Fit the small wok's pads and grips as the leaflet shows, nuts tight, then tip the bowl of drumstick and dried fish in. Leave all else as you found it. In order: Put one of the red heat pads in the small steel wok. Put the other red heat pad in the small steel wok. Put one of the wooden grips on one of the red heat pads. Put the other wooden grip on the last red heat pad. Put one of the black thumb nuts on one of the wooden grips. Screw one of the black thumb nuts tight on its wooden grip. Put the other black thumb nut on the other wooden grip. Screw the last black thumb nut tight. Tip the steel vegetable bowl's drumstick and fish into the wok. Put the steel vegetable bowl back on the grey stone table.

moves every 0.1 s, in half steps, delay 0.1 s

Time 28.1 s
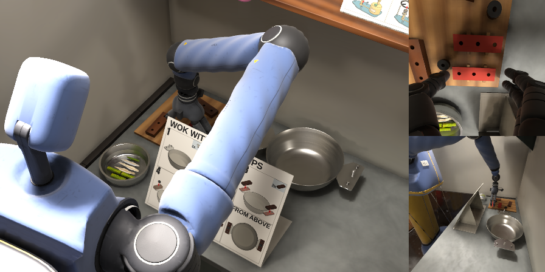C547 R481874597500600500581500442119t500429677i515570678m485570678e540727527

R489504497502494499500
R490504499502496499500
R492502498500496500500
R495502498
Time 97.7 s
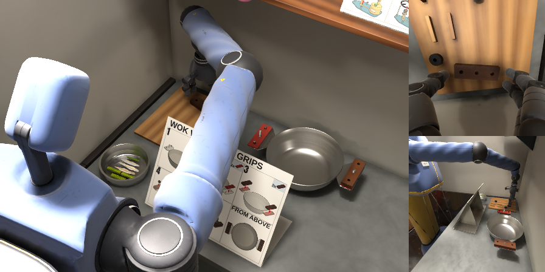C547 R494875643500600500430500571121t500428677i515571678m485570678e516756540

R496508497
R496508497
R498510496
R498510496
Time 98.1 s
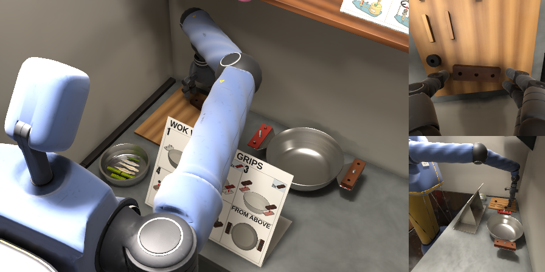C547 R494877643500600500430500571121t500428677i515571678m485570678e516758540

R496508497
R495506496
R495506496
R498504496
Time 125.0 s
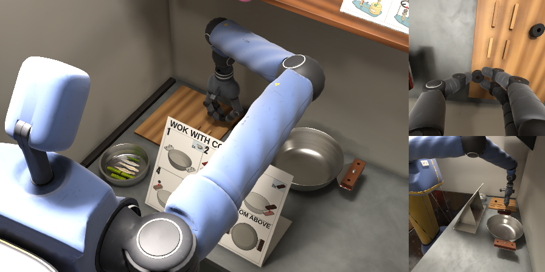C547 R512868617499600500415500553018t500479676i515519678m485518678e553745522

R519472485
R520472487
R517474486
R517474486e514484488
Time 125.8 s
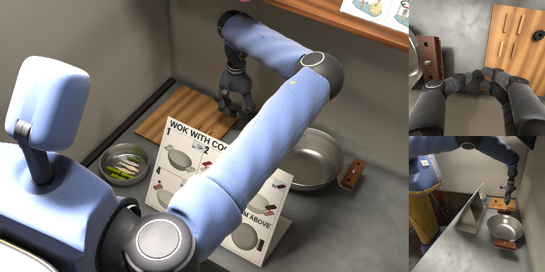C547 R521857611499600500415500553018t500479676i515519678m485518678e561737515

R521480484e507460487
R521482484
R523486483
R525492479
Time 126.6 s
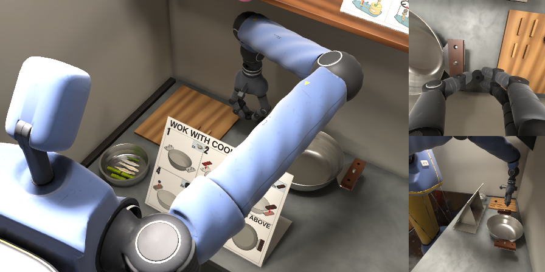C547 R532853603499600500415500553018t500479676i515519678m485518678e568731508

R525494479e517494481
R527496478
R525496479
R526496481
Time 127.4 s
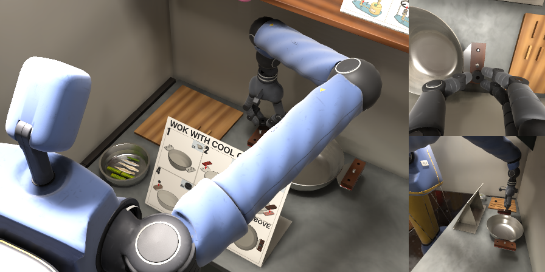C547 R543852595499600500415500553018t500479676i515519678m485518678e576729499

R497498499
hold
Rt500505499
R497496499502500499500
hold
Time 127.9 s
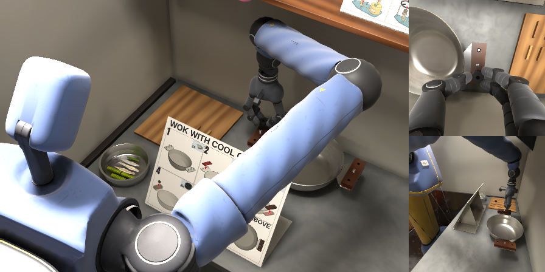C547 R543853595499600500415500553018t500478676i515519678m485518678e577729499

hold
hold
R495498496
R493500492
R492500490
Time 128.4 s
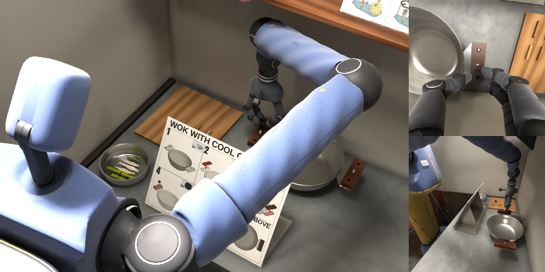C547 R542853595500600500415500553018t500478677i515519678m485518678e577729499

R492498490
R492498490
R492500490
R491502489
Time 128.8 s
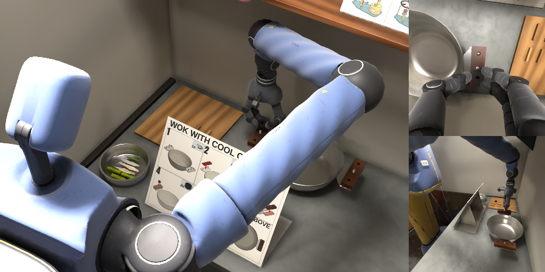C547 R541853593500600500415500553018t500478677i515519678m485518678e578729497

R492500490
R496500493
R498500496
R496500497
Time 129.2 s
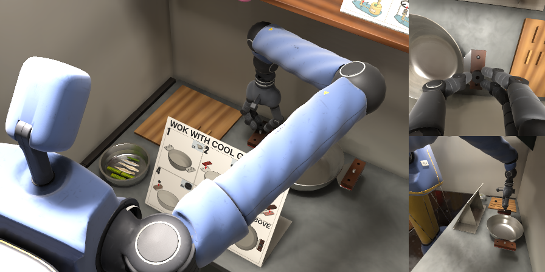C547 R540854592500600500415500553018t500478677i515519678m485518678e579730497

hold
hold
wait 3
R500498500
hold
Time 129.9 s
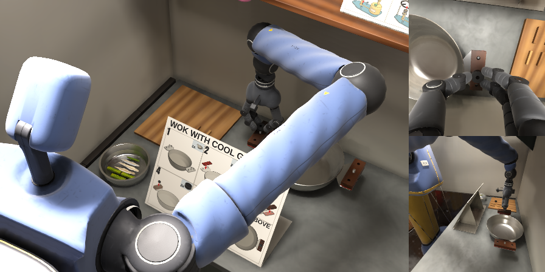C547 R540854591500600500415500553018t500478677i515519678m485518678e579730497

R498498501
R498498501
R497500499
hold
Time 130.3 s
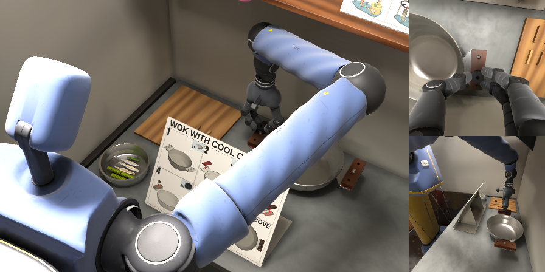C547 R541855592500600500415500553018t500478677i515519678m485518678e578730497

R497500499
hold
R497500499
hold
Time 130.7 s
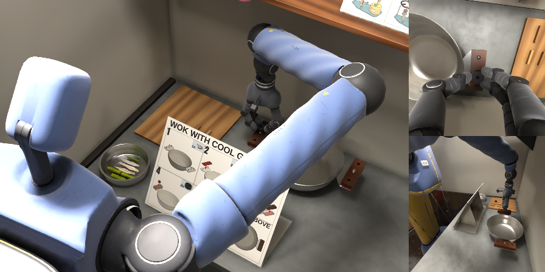C547 R540855592500600500415500553018t500478677i515519678m485518678e578730497

R496500497
hold
R497500499
R497500499
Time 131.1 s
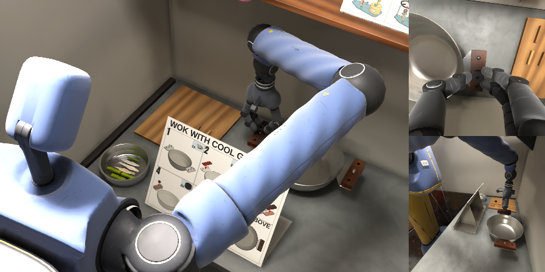C547 R540856592500600500415500553018t500478677i515519678m485518678e578731497

R497500499
R499500498
R499500498
R497500499
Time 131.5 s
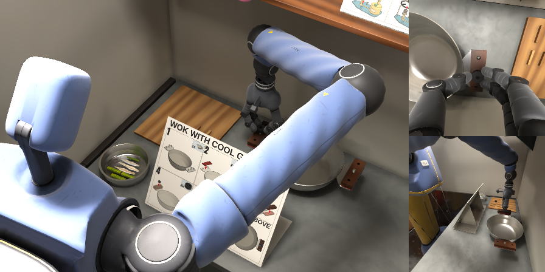C547 R540857592500600500415500553018t500478677i515519678m485518678e579731497

R497500499
R497496499
hold
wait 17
R497496499500504500500
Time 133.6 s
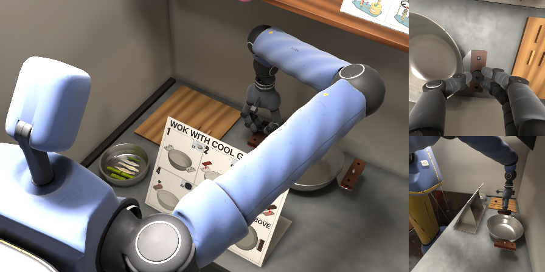C547 R540857592500600500415500553018t500478677i515519678m485518678e578731497

R497496499500514500500
R497496499500524500500
R497498499500530500500
R497496499500532500500
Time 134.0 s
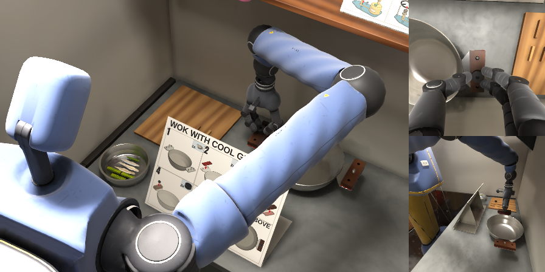C547 R540857592500600500421500561018t500478677i515519678m485518678e579733497

R497496499500530500500
R497498499500530500500
R497496499500530500500
R497496499500530500500i500498499m500496499
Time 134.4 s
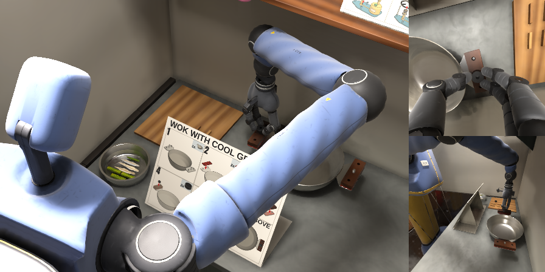C547 R540857592499600500437499578018t500478677i515519678m485518678e580735497

R497498499500530500500t500505498
R497496499499530498500
R497496499499530498500
R497496499500530500500
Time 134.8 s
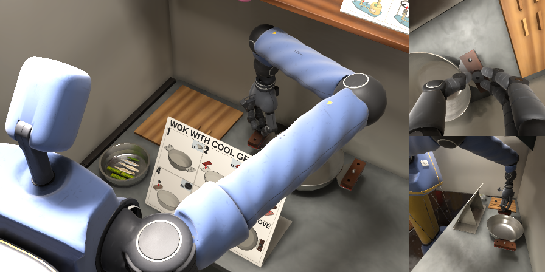C547 R540857592500600500457500590018t500478677i515519678m485518678e580738496

R497496499500530500500
R497496499500530500500
R497496499500530500500t500504499
R497496499500530500500
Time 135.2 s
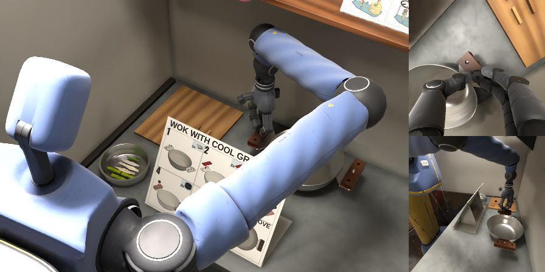C547 R540857592500600500479500598018t500478677i515519678m485518678e581740496

R497496499500530500500
R497496499500526500500t500505498
R499496498500516500500
hold
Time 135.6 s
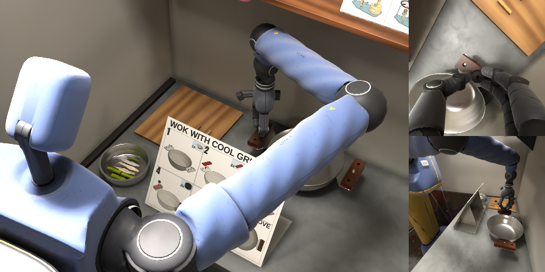C547 R540857592499600500501500600018t500478677i515519678m485518678e581743496

Rt500506498m500495498
Ri500497499
R497496499501504497500
R497496499499522498500
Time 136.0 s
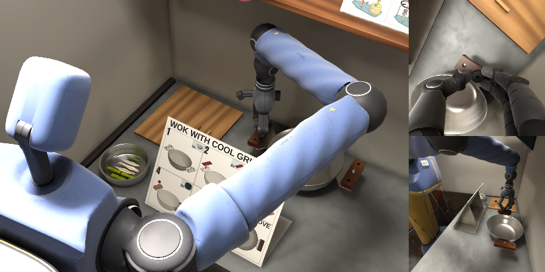C547 R540857592500600500505500600018t500478677i515519678m485518678e581743496

R497496499500538500500
R497496499500544500500
R499496498500544500500
R497496499500546500500
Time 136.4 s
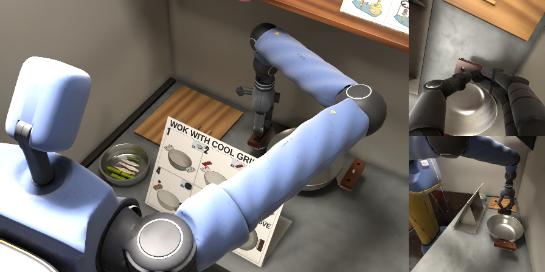C547 R540857592500600500531500595018t500478677i515519678m485518678e582745496

R497496499500542500500
R499498498500524500500
Rt500505498
Rt500506498
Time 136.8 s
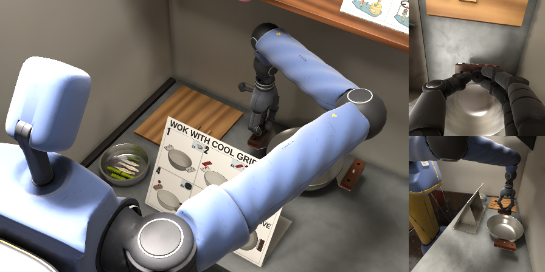C547 R540857592499600500553500585018t500478677i515519678m485518678e582748495

R497496499
R497496499500500500500t500504498i500498499m500496499
Rt500501500i500499500m500499500
Rt500499500i500501500m500501500
Rt500498500i500503500m500502500
Rt500497500i500504500m500503500
Ri500503500
Rt500499500
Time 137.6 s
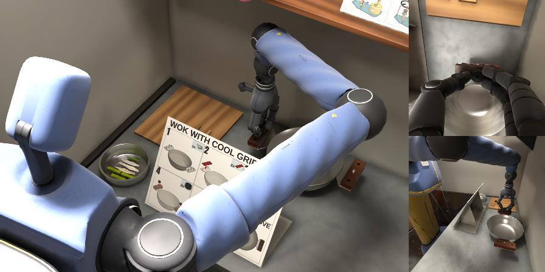C547 R540857592499600500553500585024t500475677i515522678m485520678e582748495

R497498499i500501500m500503500
hold
hold
hold
R497496499500494500500
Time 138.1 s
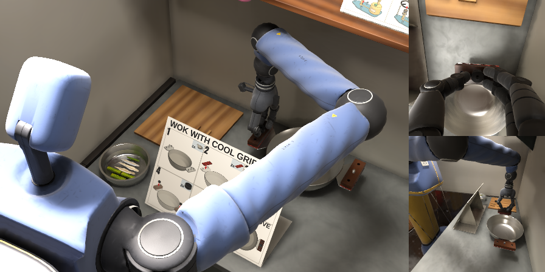C547 R540857592499600500553500585026t500475677i515523678m485524678e582748495

R497496499500472500500
R497496499500450500500
R497498499500440500500
R496498497500440500500
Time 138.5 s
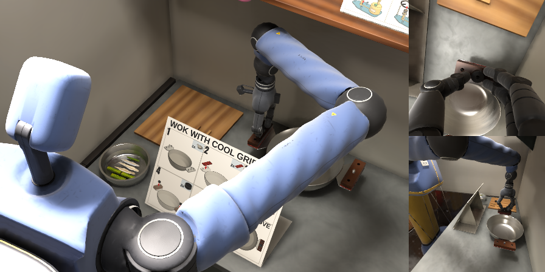C547 R540857592499600500529501596026t500475677i515523678m485524678e582747495

R496498497502440499500
R497496499502440499500
R499496498500440500500
R499496498500440500500
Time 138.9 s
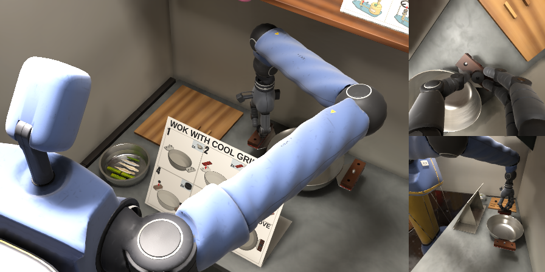C547 R540857592499600500483500599026t500475677i515523678m485524678e582745496

R498496501500440500500
R498496501500440500500
R497498499499440498500
R497498499500440500500
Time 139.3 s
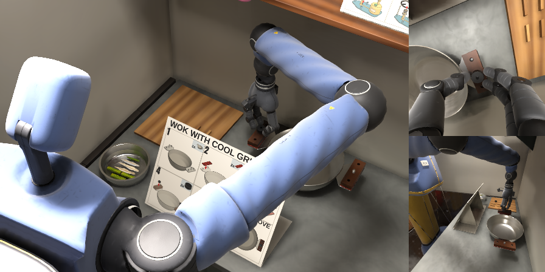C547 R540857592500600499436500577026t500475677i515523678m485524678e581742496

R497496499500440500500
R499496498500440500500
R496496497500440500500
R496498497500442500500
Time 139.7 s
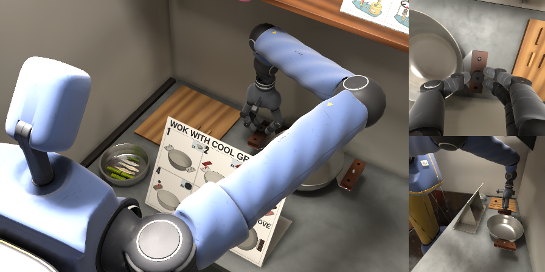C547 R541857592499600499411500545026t500475677i515523678m485524678e580739497

R497498499502440499500
R496496500502440499500
R495496498500440500500
R496498497500440500500
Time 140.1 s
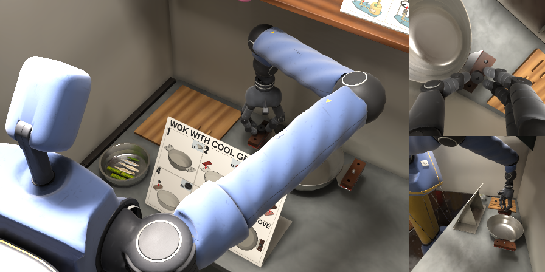C547 R540857592500600500400500500026t500475677i515523678m485524678e580737497

R497498499500440500500
R497496499500440500500
R497496499500440500500
R497496499500440500500
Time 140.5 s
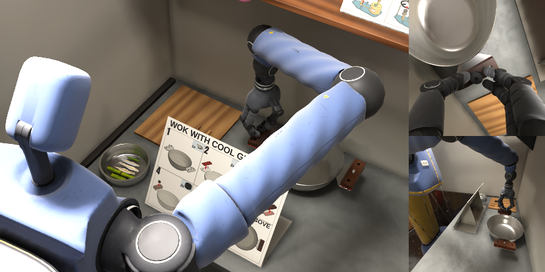C547 R540857592500600499413500450027t500474677i515523678m485524678e578733498

R497496499500440500500
R499496498500442500500
R497496499502446499500t500501499
R497496499502468499500
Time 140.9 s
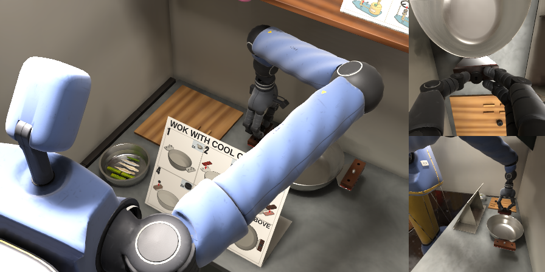C547 R541857592500600499439500421027t500474677i515523678m485524678e578730498

hold
R497498499t500502500
R496498500
R496496500500500500500
hold
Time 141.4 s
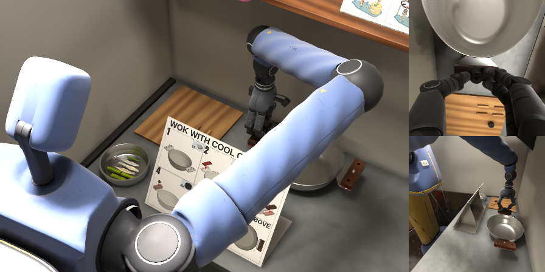C547 R540857592500600500447500415026t500475677i515523678m485524678e577729498

hold
R496498497m500499500
Rt500501500i500496500m500495500
hold
Rt500501500i500496500m500495500
Ri500496500m500495500
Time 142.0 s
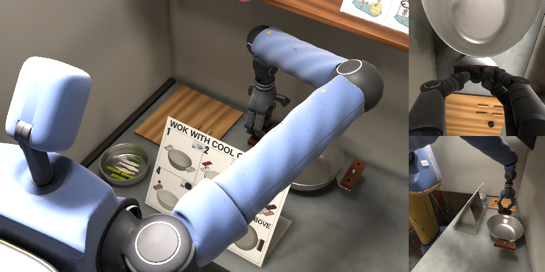C547 R540857592500600500447500415023t500474677i515520678m485520678e577729498

Ri500496501m500495500
Ri500496501m500494500
Ri500495500m500500499
Ri500494499m500500499
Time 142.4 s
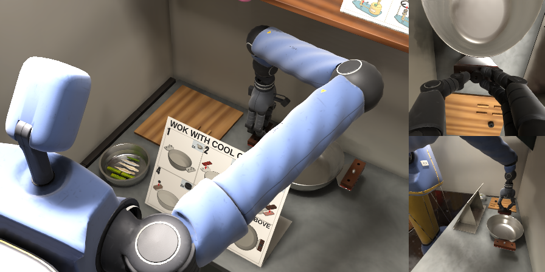C547 R540857592500600500447500415020t500474677i515516679m485516679e577729498

Ri500498499m500498499
Rt500505498i500497498m500495499
Rt500506498i500496498m500494499
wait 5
R498496501500508500500
R498496501500536500500
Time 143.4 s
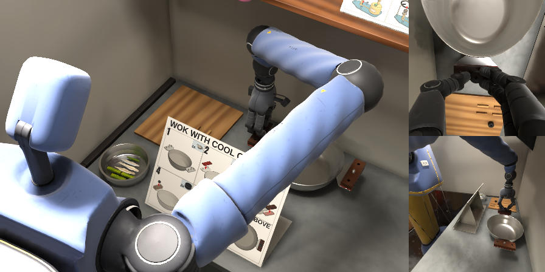C547 R540857592500600500446500416018t500475677i515515678m485516679e577729498

R497498499500564500500m500494498
R497498499500576500500t500506498i500495498
R499498498499578498500t500507498m500493497
R500496500499578498500
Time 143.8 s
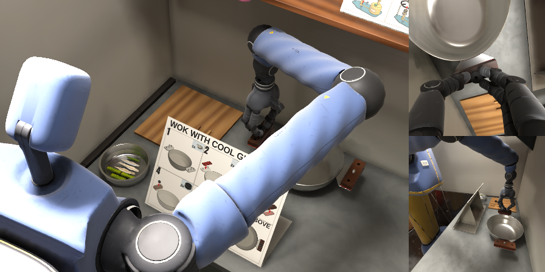C547 R540857592500600500410500457018t500475677i515514678m485516679e579735497

R499498498500578500500
R496498497500578500500m500493498
R497496499500578500500
R497498499499578498500
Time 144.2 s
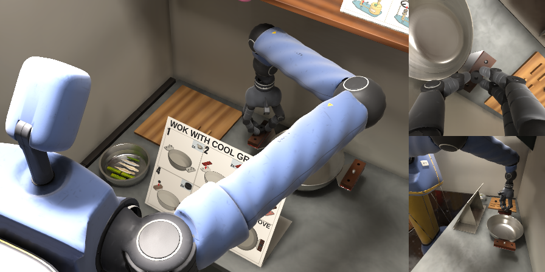C547 R540857592500600500400500508017t500475677i515514678m485516679e581740497

R499498498499578498500
R497498499500578500500
R497498499500576500500
R497498499500576500500
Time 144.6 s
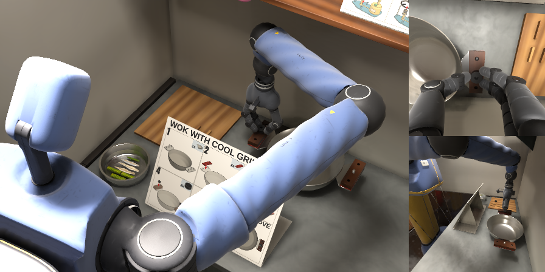C547 R540857592499600500422500563017t500476677i515515678m485516679e582746496

R497498499500578500500
R499498498500578500500
R499498498499578498500
R498498501499578498500
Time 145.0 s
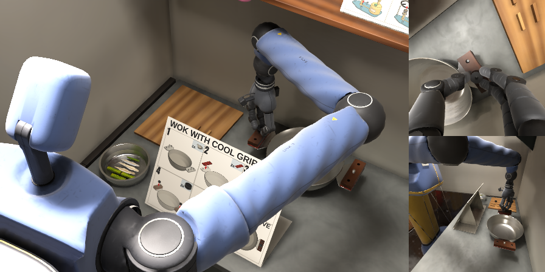C547 R540857593499600500471500596017t500476677i515515678m485516679e582751495

R498498501500578500500
R499498498500578500500
R499496498500576500500
R497496499500570500500
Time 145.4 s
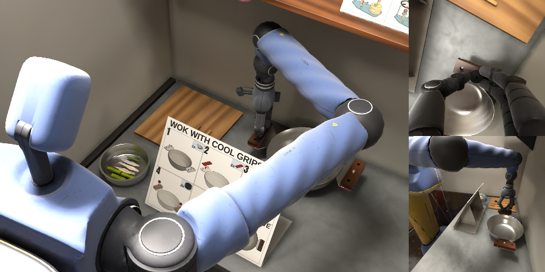C547 R540857593500600500530500595017t500475677i515514678m485516679e582756495

R497498499500542500500
hold
hold
R497498499500500500500t500506498
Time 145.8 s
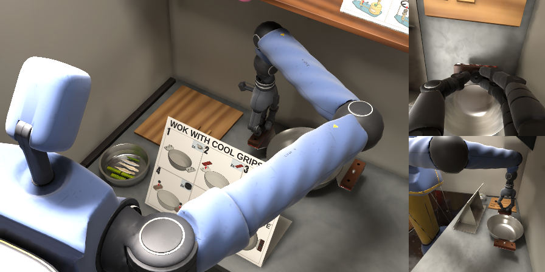C547 R540857593499600500553500585017t500475677i515514678m485516679e582757495

Rt500503499i500498499m500497499
Rt500499500i500501500m500501500
Rt500499500i500502500m500502500
Rt500497500i500503500m500503500
Rt500497500i500504500m500504500
Rt500497500m500503500
R497496499t500501500i500506500m500506500
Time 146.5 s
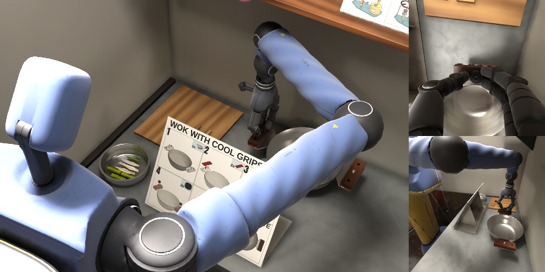C547 R540857593499600500554500584026t500471677i515519678m485520679e582757495

Rt500503500m500504500
Rt500504500m500503499
Ri500502500
hold
hold
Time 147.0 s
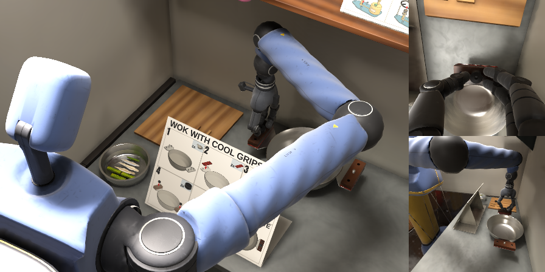C547 R540857593499600500554500584027t500474677i515523678m485524678e582757495

R497498499500494500500
R497498499500472500500
R498496496500450500500t500502499
R498496496500440500500
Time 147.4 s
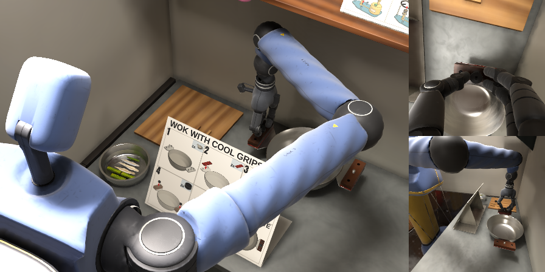C547 R540857593499600500535501594027t500475677i515524678m485524678e582757495

R496496497502440499500
R497496499502440499500t500499500
R499496498500440500500t500499500
R499496498500440500500
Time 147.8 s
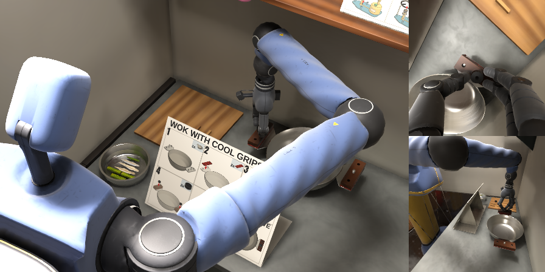C547 R540857592499600500495500600027t500475676i515524678m485524678e583755495

R497496499500440500500
R497496499500440500500
R496498497500440500500
R496498497500440500500
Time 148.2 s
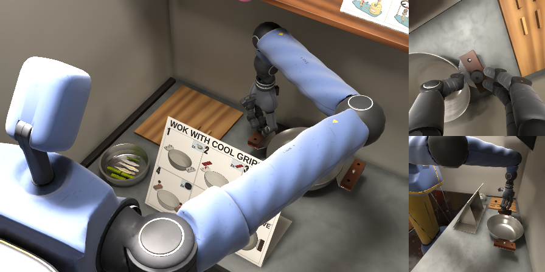C547 R540857592499600500446500584027t500474676i515524678m485524678e582753495

R497496499500440500500
R497496499500440500500
R497496499499440498500
R497498499502440499500
